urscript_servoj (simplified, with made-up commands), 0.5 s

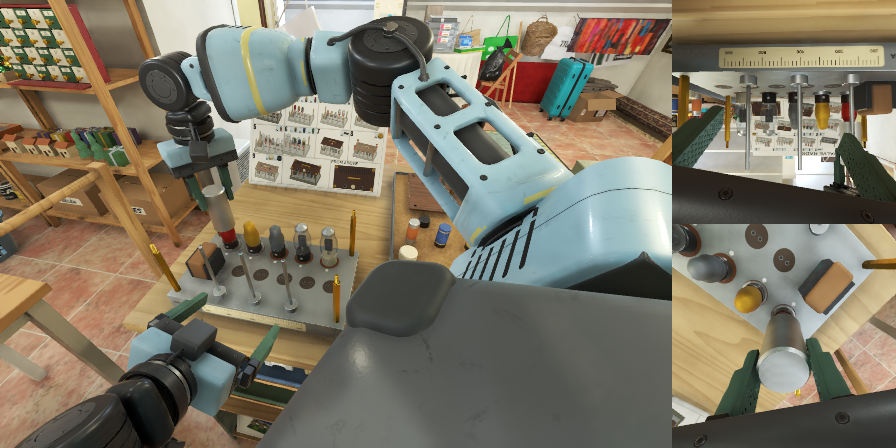R joints -40 144 61 70 113 -84 43, 613 -304 1010, 0 0 -100, 25 97 0, 42. L joints 108 14 -99 117 -156 40 -129, 411 -169 955, 33 -83 -45, 94 26 20, 110. Torso joints 406. Base. Head -55 40. Camera 162 -70 1322, 44 -63 -64, -82 -57 0
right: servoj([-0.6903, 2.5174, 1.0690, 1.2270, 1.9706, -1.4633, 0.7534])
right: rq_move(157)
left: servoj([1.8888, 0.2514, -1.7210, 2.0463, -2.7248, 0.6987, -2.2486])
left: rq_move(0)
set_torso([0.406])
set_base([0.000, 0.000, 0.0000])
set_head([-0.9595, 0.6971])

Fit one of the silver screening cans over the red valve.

right: servoj([-0.7268, 2.5087, 1.0519, 1.2528, 1.9531, -1.4084, 0.7660])
right: rq_move(170)
set_head([-0.9584, 0.6970])
